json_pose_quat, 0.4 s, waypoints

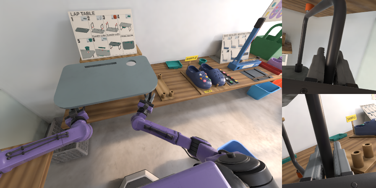R 559 -222 112, 72 -66 20, -67 -74 -7, 20. L 571 262 121, 91 37 -22, -38 92 -4, 20. Base. Head -16 47. Camera 127 -22 621, 66 -19 -73, -28 -96 0
{"right": {"position": [0.559, -0.222, 0.112], "rotation": [0.255, 0.581, -0.252, 0.731], "gripper": 0.020}, "left": {"position": [0.571, 0.262, 0.121], "rotation": [0.617, -0.163, 0.762, 0.108], "gripper": 0.020}, "base": [0.000, 0.000, 0.000], "head": [-0.281, 0.819]}

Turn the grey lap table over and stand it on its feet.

{"right": {"position": [0.569, -0.222, 0.113], "rotation": [0.260, 0.614, -0.241, 0.705], "gripper": 0.000}, "left": {"position": [0.582, 0.261, 0.121], "rotation": [0.583, -0.158, 0.789, 0.110], "gripper": 0.000}, "head": [-0.264, 0.820]}
